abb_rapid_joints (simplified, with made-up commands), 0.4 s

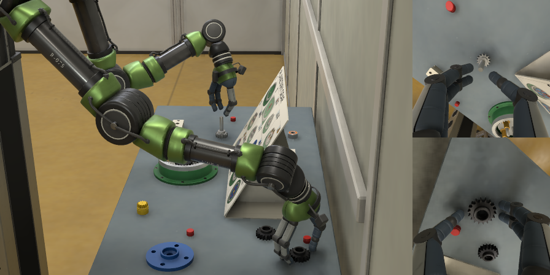R joints 9 39 44 35 -60 117, 727 -262 17, 0 0 -100, -74 -68 0, 59, tips 0 -38 146, 12 37 147, -12 37 147. L joints 30 5 110 32 -103 116, 459 390 98, -9 9 -99, 70 -70 -13, 26, tips 0 22 146, 12 -21 147, -12 -21 147. Torso joints 668. Base. Camera 748 -1570 852, -16 91 -39, 99 16 -2
T_ROB_R: MoveAbsJ [8.5,38.7,44.3,35.1,-60.2,117.3], v10, fine, tool0;
T_ROB_R: g_MoveTo 58.6;
T_ROB_R: Set_thumb [0.0,-38.4,145.5];
T_ROB_R: Set_index [11.5,37.2,146.8];
T_ROB_R: Set_middle [-11.5,37.4,146.7];
T_ROB_L: MoveAbsJ [29.7,5.3,109.6,32.4,-102.8,116.0], v10, fine, tool0;
T_ROB_L: g_MoveTo 26.2;
T_ROB_L: Set_thumb [0.0,21.8,145.8];
T_ROB_L: Set_index [11.5,-21.5,147.0];
T_ROB_L: Set_middle [-11.5,-21.4,146.9];
Set_torso [668.0];
Set_base [0.0,0.0,0.0];

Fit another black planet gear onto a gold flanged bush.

T_ROB_R: MoveAbsJ [8.6,38.8,43.7,35.3,-59.9,117.0], v10, fine, tool0;
T_ROB_R: g_MoveTo 47.6;
T_ROB_R: Set_thumb [0.0,-31.9,145.6];
T_ROB_R: Set_index [11.5,32.2,146.8];
T_ROB_R: Set_middle [-11.5,32.4,146.7];
T_ROB_L: MoveAbsJ [29.7,5.4,109.5,32.4,-102.8,116.0], v10, fine, tool0;
T_ROB_L: g_MoveTo 26.1;
T_ROB_L: Set_thumb [0.0,22.1,146.1];
T_ROB_L: Set_index [11.5,-21.4,147.1];
T_ROB_L: Set_middle [-11.5,-21.3,146.9];
Set_base [0.1,0.1,0.0];
